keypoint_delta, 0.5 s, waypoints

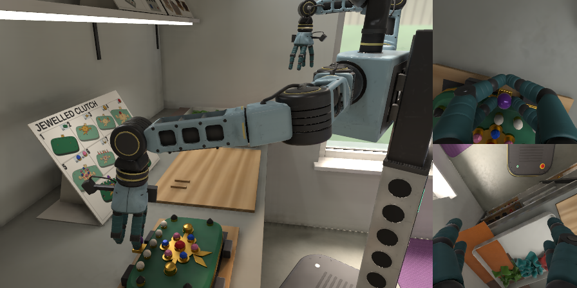R 362 149 1307, 0 100 0, -62 0 -78, 112, tips 19 -66 131, 19 66 131, -19 66 131, -19 -66 131. L -180 405 507, -14 99 -2, -7 1 100, 0, tips 19 7 130, 19 -4 130, -19 -17 131, -19 16 131. Base. Camera 476, 0 36 93, 100 0 0

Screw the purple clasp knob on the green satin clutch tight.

R500500501500500499500500499 L501500500521500520493501530t500492496i500513493m500515494r500485494 B500500500
